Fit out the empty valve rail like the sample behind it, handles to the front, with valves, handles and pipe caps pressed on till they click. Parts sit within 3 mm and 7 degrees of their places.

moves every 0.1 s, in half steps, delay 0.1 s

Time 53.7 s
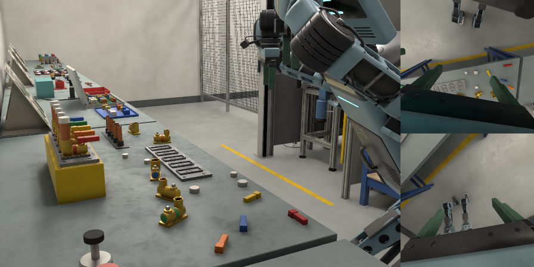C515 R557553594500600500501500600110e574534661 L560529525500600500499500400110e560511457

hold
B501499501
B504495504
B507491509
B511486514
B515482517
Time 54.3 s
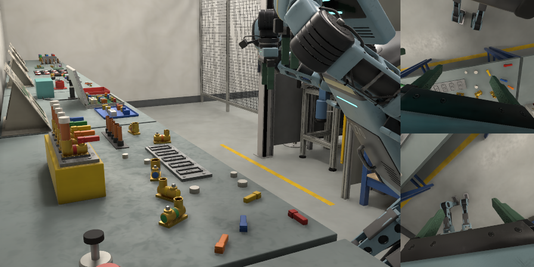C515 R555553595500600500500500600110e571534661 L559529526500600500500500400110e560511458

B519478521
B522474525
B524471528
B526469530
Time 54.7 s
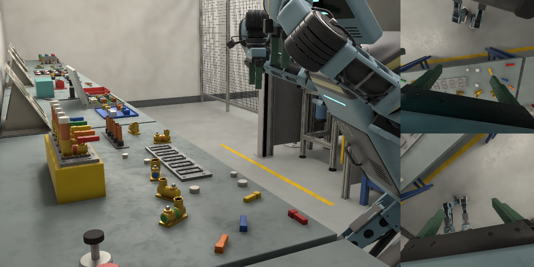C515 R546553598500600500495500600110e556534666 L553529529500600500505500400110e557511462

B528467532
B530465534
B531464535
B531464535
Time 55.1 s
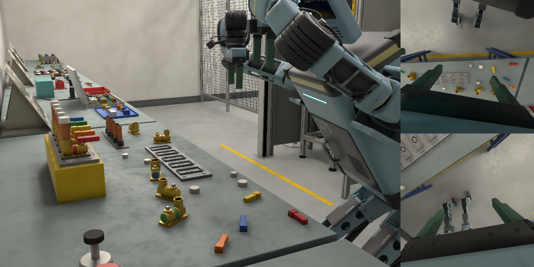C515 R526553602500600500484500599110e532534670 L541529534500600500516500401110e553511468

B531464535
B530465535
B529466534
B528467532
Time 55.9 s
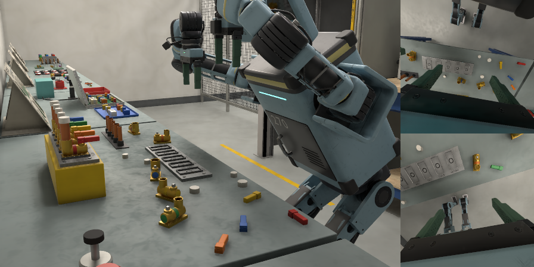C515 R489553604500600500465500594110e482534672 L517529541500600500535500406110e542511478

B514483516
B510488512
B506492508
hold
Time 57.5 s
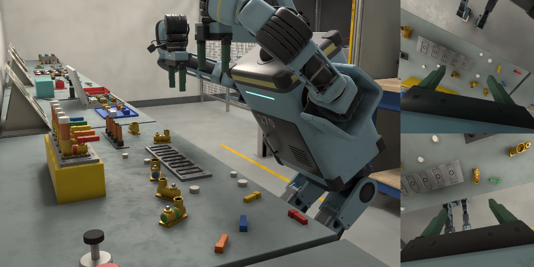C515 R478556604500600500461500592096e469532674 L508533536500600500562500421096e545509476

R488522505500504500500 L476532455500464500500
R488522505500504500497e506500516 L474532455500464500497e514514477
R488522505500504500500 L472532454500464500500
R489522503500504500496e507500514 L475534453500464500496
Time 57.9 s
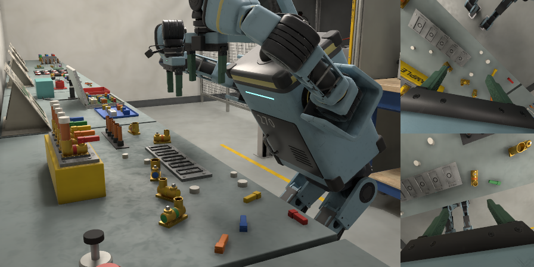C515 R475560605500600500464500593089e471533677 L503540526500600500581500441089e548512470

R488524505500504500500 L473534452500464500500
R488520505500504500497 L475534453500464500497
R488522505 L475532453498464501500e512510484
R488522505500504500496 L475532453498464501496
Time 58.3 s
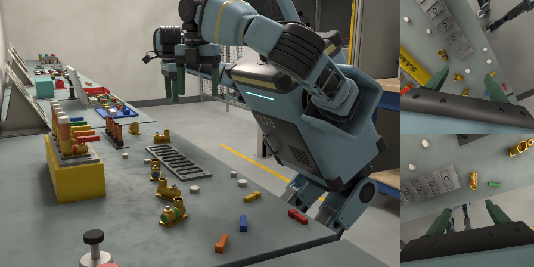C515 R473565606500600500467500594082e472534680 L497548516501600501594500466082e550517466

R488522505 L474532455500464500500
R488524505500504500497 L475536453500464500497
R488524505500504502500 L475536453500464500500
R488522505500504502496 L474534455500464500496
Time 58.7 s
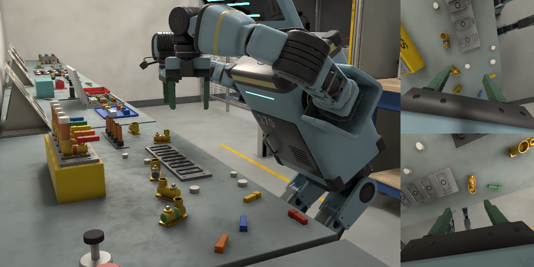C515 R471569607500600500469500595075e472537681 L492554507501600500599499490075e552520463

R488522505500504500500 L474532455500464500500
R489522503500504500497 L475532453500464502497
R487522503500504500500 L475534453500464502500
R488524505500504500496 L476534453500464500496e499510496
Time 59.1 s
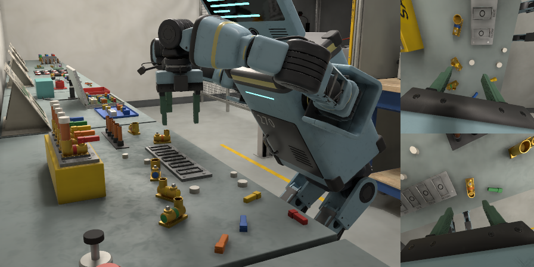C515 R468575608500600500472500596068e472539683 L486561497501600500599499517068e552524461

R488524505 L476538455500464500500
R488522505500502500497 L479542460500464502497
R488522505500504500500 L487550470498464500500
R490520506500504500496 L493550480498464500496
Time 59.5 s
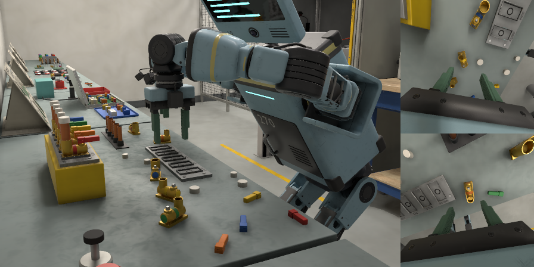C515 R465580610500600500475500597061e473542684 L480571486500600501588500547061e552528460

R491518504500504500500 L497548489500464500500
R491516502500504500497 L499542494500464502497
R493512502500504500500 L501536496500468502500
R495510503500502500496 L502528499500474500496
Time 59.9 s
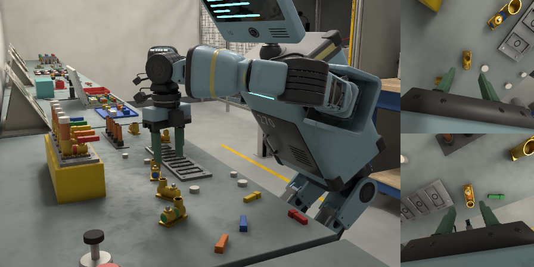C515 R463584610500600500477500597054e473544685 L479580483500600500575500567054e552532458

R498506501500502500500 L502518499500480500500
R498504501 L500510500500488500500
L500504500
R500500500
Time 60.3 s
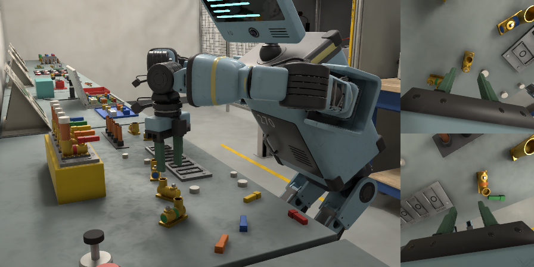C515 R462586611500600500479500598050e473545686 L480586482500600500561500579050e552534457

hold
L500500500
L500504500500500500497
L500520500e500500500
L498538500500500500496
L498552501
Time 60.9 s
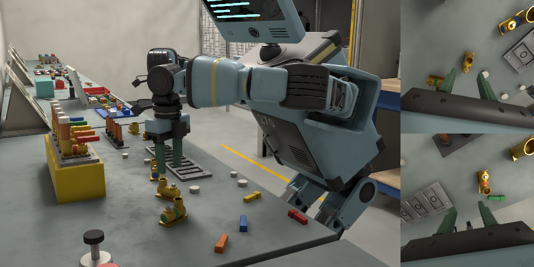C515 R462586611500600500479500598050e473545686 L480588482500600500561500580047e552534457

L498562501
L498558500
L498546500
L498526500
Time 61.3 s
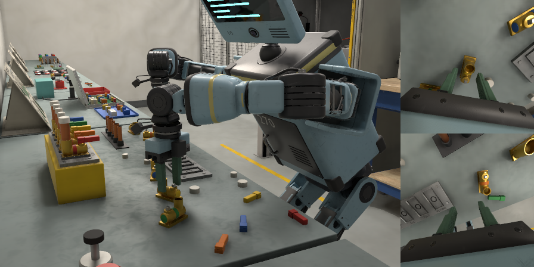C515 R462586611500600500479500598050e473545686 L479600483500600500561500580044e551539457

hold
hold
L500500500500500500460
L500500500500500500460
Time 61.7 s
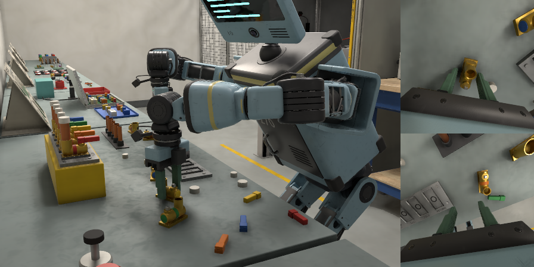C515 R462586611500600500479500598050e473545686 L479603483500600500561500580044e551541457

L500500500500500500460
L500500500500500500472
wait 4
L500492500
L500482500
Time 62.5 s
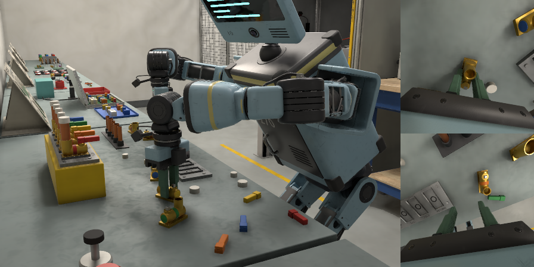C515 R462586611500600500479500598050e473545686 L479603483500600500561500580023e551541457

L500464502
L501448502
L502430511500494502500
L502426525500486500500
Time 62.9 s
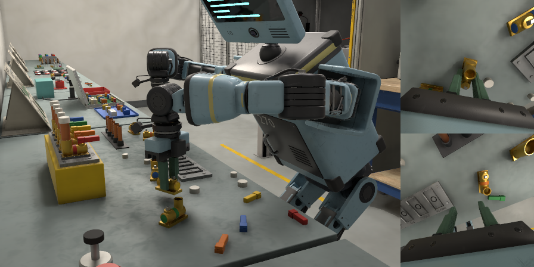C515 R462586611500600500479500598050e473545686 L479598483500600500561500580023e551538457

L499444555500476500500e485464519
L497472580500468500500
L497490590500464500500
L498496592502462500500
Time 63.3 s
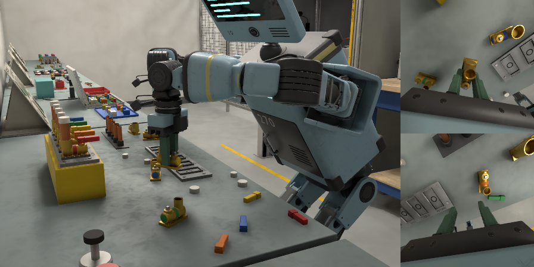C515 R462586611500600500479500598050e473544686 L479585494500600500546500589023e549531460

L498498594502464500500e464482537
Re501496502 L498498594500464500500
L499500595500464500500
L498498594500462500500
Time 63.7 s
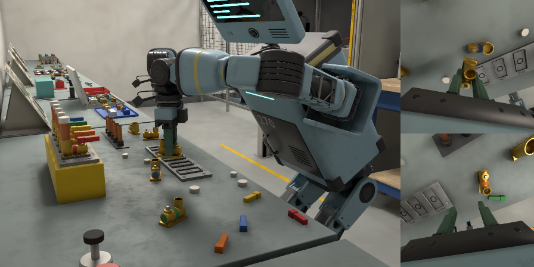C515 R462586611500600500479500598050e473544686 L478585514500600500520500598023e541528468

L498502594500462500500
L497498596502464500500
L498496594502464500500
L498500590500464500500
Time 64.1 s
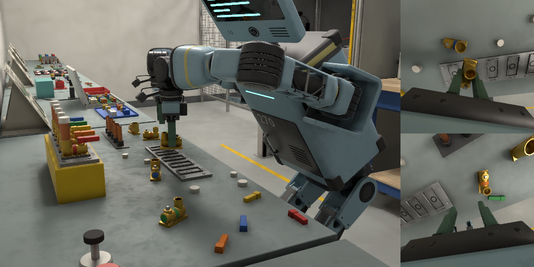C515 R462586611500600500479500598050e473544686 L478585535500600500492500600023e532525480

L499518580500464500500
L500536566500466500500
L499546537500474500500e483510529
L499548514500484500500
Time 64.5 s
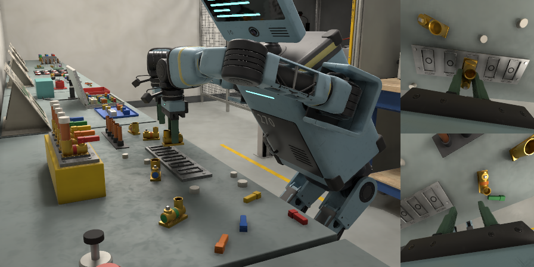C515 R462586611500600500479500598050e473544686 L478588551500600500469500595023e524524492

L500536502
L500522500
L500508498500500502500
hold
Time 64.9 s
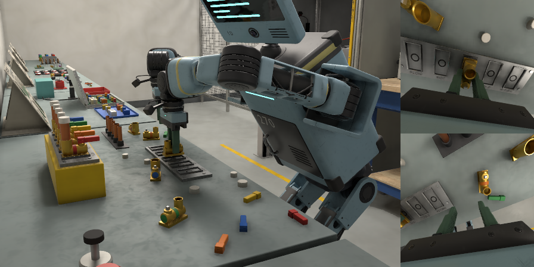C515 R462586611500600500479500598050e473544686 L477598554500600500459500591023e522527494

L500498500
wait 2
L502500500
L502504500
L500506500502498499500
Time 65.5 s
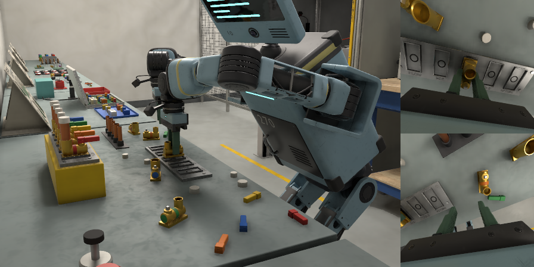C515 R462586611500600500479500598050e473544686 L477598554499600500459500591023e523527493

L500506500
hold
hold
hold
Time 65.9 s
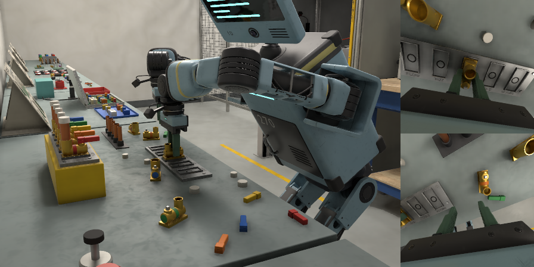C515 R462586611500600500479500598050e473544686 L478600554500600501458499591023e522528493

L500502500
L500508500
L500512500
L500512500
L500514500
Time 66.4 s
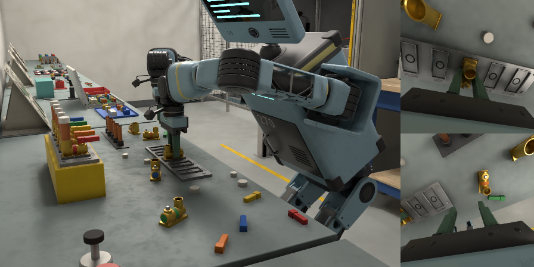C515 R462586611500600500479500598050e473544686 L478601554500600501458499591023e522529493

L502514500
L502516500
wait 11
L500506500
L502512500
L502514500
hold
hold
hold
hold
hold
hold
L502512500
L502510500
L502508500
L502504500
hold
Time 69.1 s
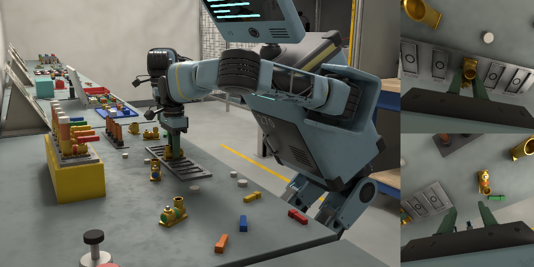C515 R462586611500600500479500598050e473544686 L477601554500600501458499591023e522529493

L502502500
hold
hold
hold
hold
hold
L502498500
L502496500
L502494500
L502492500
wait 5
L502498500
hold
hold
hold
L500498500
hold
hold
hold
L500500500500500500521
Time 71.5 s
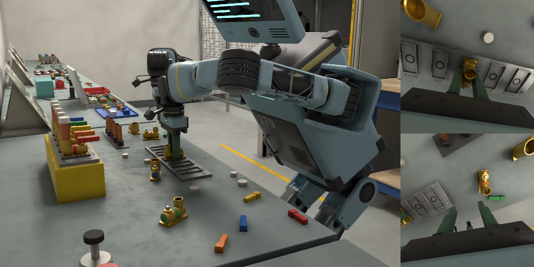C515 R462586611500600500479500598050e473544686 L477601554500600501458499591023e522529493

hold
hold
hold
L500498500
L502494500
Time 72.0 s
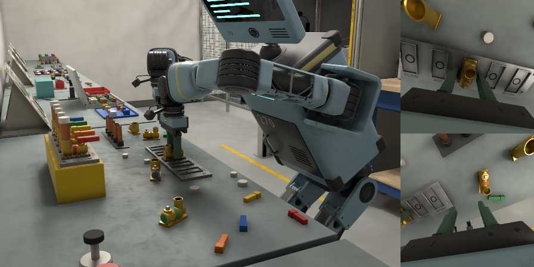C515 R462586611500600500479500598050e473544686 L477601554500600501458499591044e522529493

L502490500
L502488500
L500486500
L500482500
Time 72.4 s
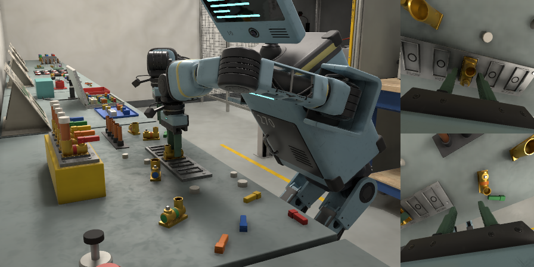C515 R462586611500600500479500598050e473544686 L478599554500600500458499591044e522528493

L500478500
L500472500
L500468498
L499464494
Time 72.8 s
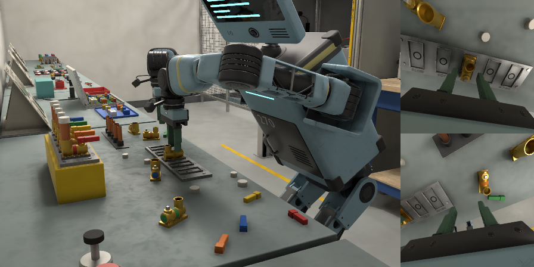C515 R462586611500600500479500598050e473544686 L478595554500600501458499591044e523526493

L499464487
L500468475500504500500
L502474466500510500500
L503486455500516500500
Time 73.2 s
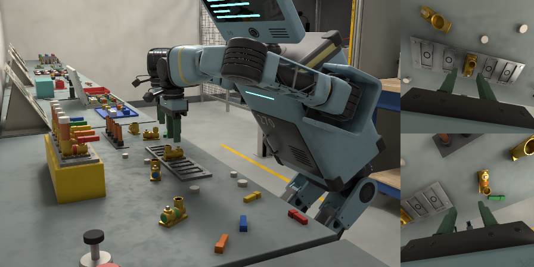C515 R462586611500600500479500598050e473544686 L478586551500600501459499591044e526523491

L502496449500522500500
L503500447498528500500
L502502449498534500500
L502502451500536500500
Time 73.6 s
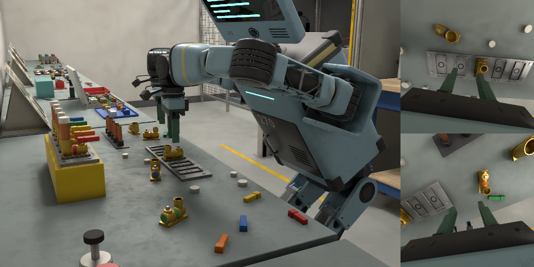C515 R462586611500600500479500598050e473544686 L478584541500600500475500597044e530524483

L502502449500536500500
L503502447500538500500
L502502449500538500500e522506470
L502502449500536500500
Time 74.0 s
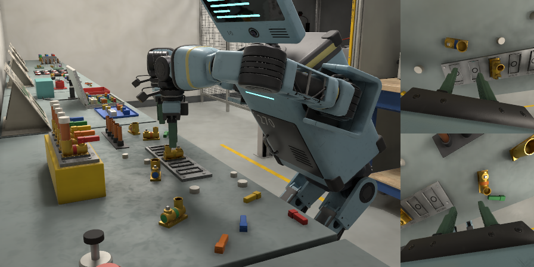C515 R462586611500600500479500598050e473544686 L479585530500600500503500600044e534527475

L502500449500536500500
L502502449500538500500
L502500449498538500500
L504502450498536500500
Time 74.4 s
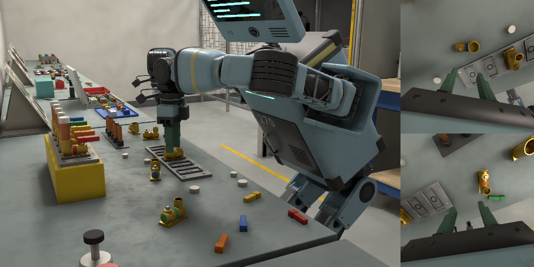C515 R462586611500600500479500598050e473544686 L479585518500600501530500595044e539529469

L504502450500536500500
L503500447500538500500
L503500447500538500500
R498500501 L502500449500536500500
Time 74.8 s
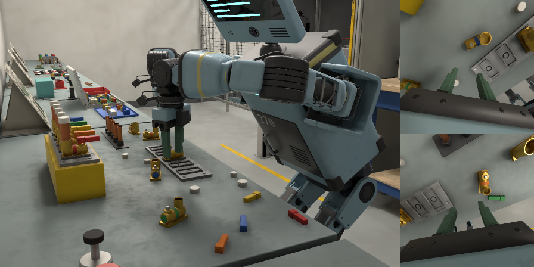C515 R462586611500600500479500598050e473544686 L480585507500600500556500583044e544531464

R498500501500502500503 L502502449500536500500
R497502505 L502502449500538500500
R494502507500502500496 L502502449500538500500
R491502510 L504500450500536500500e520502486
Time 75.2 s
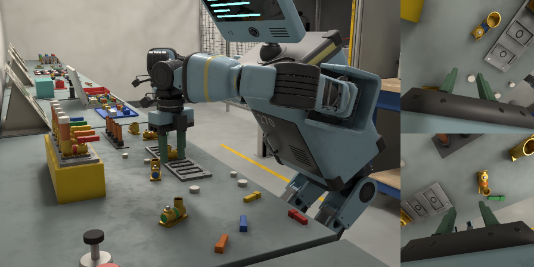C515 R462586611500600500480500598053e473544686 L481586496500600500577500564044e549534460

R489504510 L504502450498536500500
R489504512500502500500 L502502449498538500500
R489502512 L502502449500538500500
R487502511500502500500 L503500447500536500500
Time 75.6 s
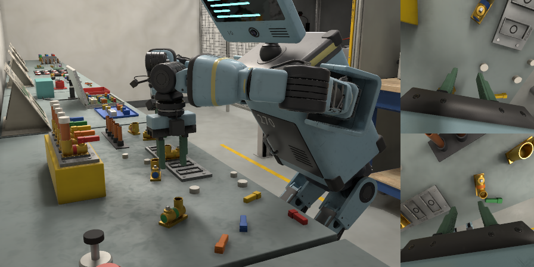C515 R460587614500600500481500598049e474545688 L481586485500600500592500540044e553535457

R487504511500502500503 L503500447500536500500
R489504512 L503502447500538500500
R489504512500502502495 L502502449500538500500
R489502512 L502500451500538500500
